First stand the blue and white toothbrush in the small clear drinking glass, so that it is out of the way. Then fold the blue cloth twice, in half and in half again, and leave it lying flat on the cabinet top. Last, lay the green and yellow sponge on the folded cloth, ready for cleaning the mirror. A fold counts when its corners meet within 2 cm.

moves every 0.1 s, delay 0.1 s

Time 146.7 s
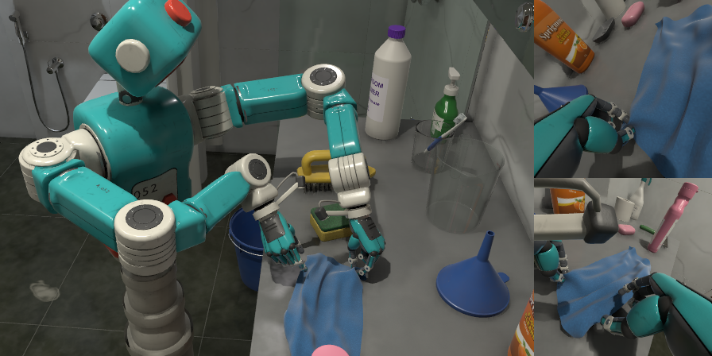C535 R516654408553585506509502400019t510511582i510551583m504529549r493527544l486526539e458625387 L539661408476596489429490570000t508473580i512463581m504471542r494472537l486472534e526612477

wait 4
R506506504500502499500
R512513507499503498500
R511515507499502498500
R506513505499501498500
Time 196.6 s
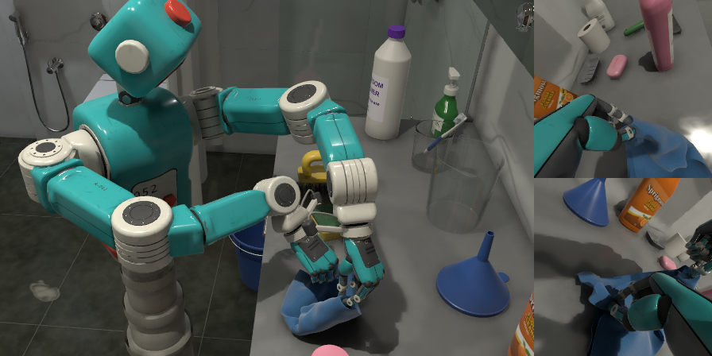C535 R525658401517598513566499425000t511525581i512536582m504530542r494528537l486528534e458623387 L528640374467594497437480575000t508474581i511464582m504470542r494472537l486472534e517604442

R498510499501503497500
R498506500t500505498i500495498m500500501r500500501l500500501
Rt499495501i499505501m500500504r500499502l500499502
Rt499488501i498512501m500499507r500499505l500499503
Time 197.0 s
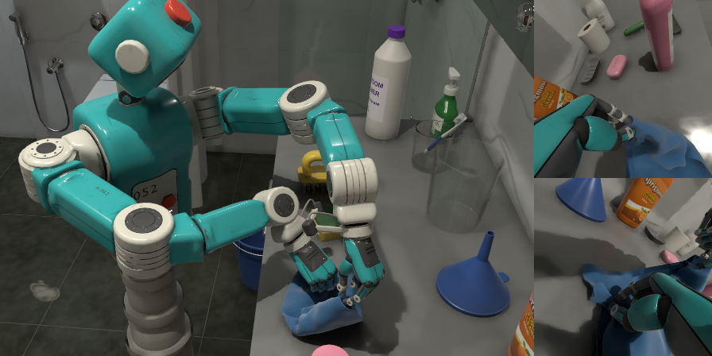C535 R526662400521597514563498422000t511525581i512536582m504530542r494528537l486528534e458626387 L528640374467594497437480575000t508474581i511464582m504470542r494472537l486472534e517604442

Rt499487501i498514501r500499504l501498504
Rt500488501i499509501
Rt500491500i500503500r500500501l500500501
Rr500500501l500500501
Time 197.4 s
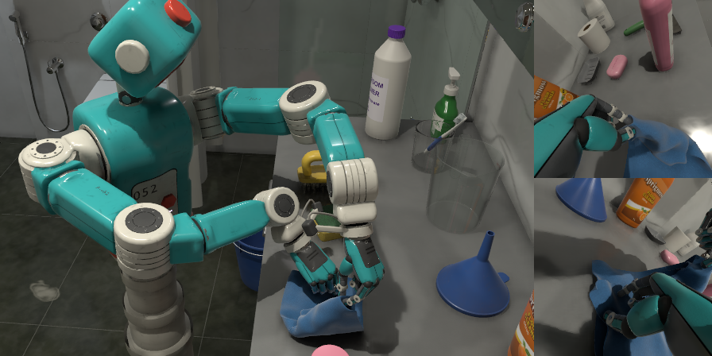C535 R526662400521597514563498422015t510514582i510549583m504529548r494527542l486526538e458626387 L528640374467594497437480575000t508474581i511464582m504470542r494472537l486472534e517604442

R498499500500501500500t499496500r500500501
R498496500501504498500r500500501
R497492500503507495500t500500501i500499500r500500501
R496490501504511492500t501509500i501493499
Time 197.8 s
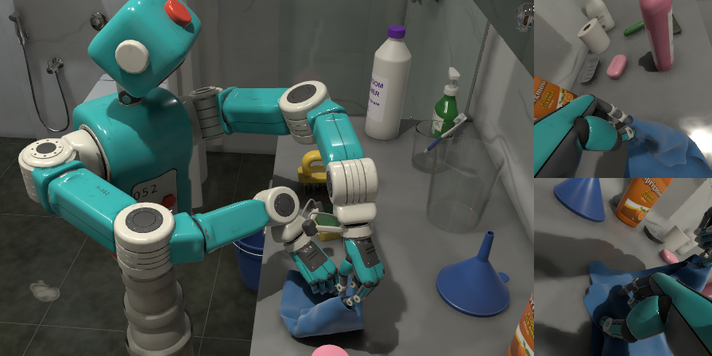C535 R526662400522596514561498421021t510508582i510549583m504529549r494527543l486526539e458625387 L528641374467594497437480575000t508474581i511464582m504470542r494472537l486472534e517604442

R495490502505513490500t500504500i500501500
R495492502506515490500t500506499i500495499
R494494501506515490500t499499500i499504501
R494494502505514490500t500499500
